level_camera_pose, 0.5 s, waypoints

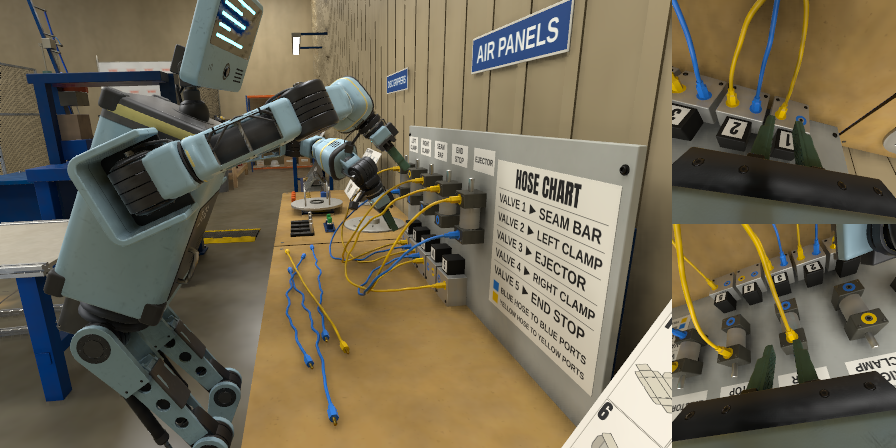R 180 139 1133, 64 77 3, -3 -1 100, 25. L 172 357 1300, 45 89 8, -17 -1 99, 25. Base. Camera 466, -1 26 97, 100 3 0
R545535533564577503497499600025 L543589575545589508483499599025 B500500500

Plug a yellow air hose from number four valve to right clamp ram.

R523531514562577483527500596025 L525564573541587529449496586025
